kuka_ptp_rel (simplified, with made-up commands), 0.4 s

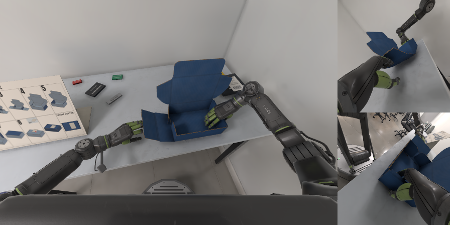R joints 35 39 -32 74 -95 94 86, 444 -266 820, 1 0 -100, -31 95 0, 55, tips 16 39 125, 23 106 124, 5 112 125, -15 109 121, -29 105 102. L joints -9 50 -26 108 131 -28 -99, 359 140 832, 32 -56 -76, -39 66 -64, 53, tips 19 -37 125, 22 -106 124, 4 -105 125, -13 -107 122, -28 -104 102. Torso joints 459. Base. Head 0 55. Camera 93 0 1417, 57 0 -82, 0 -100 0

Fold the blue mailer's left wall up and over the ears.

R: PTP_REL {A1 -0.18, A2 -0.38, A3 -0.56, A4 -0.84, A5 -0.72, A6 -0.74, A7 -0.39}
R: GRIP(37.7)
R: SET_middle({middle_x 0.1, middle_y -3.4, middle_z -1.1})
L: PTP_REL {A1 0.07, A2 0.01, A3 -0.07, A4 0.00, A5 -0.04, A6 0.04, A7 0.06}
L: GRIP(58.0)
L: SET_middle({middle_x 0.6, middle_y -3.7, middle_z 1.4})
